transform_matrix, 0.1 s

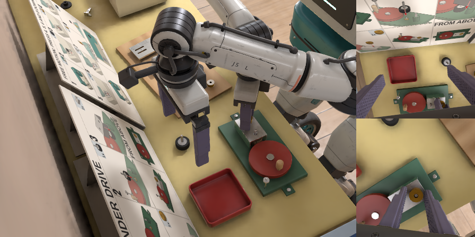R 381 71 56, 0 0 -100, -68 -74 0, 36. L 578 145 219, 0 0 -100, 0 -100 0, 128. Base. Camera 776 627 931, -22 -58 -79, -89 45 -8
right matrix: 0.736 -0.677 -0.001 0.381 -0.677 -0.736 -0.003 0.071 0.001 0.003 -1.000 0.056; gripper: 0.036
left matrix: 1.000 0.001 0.000 0.578 0.001 -1.000 0.000 0.145 0.000 0.000 -1.000 0.219; gripper: 0.128
base: 0.000 0.000 0.000

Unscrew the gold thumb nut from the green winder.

right matrix: 0.340 -0.940 0.006 0.381 -0.940 -0.340 0.001 0.071 0.001 -0.006 -1.000 0.056
